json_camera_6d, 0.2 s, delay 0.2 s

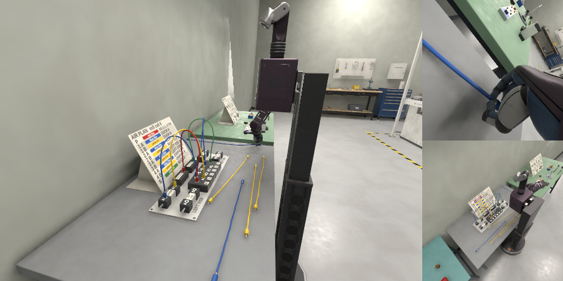R 340 39 1576, 15 96 25, 25 -29 92, 0, tips 15 30 90, 16 46 91, 6 38 53, -8 35 48, -18 35 43. Base. Camera 541, 2 -95 -31
{"arm": {"position": [0.340, 0.039, 1.576], "rotation": [-0.956, 0.071, 0.285, 0.254, -0.286, 0.924], "gripper": 0.000, "thumb": [0.015, 0.030, 0.090], "index": [0.016, 0.046, 0.091], "middle": [0.006, 0.038, 0.053], "ring": [-0.008, 0.035, 0.048], "little": [-0.018, 0.035, 0.043]}, "base": [0.000, 0.000, 0.000]}

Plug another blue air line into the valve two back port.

{"arm": {"position": [0.305, -0.024, 1.580], "rotation": [-0.987, 0.146, 0.064, 0.039, -0.165, 0.985], "gripper": 0.000, "thumb": [0.016, 0.042, 0.084], "index": [0.018, 0.035, 0.085], "middle": [0.006, 0.038, 0.053], "ring": [-0.009, 0.036, 0.047], "little": [-0.018, 0.034, 0.044]}, "base": [0.000, 0.000, 0.000]}
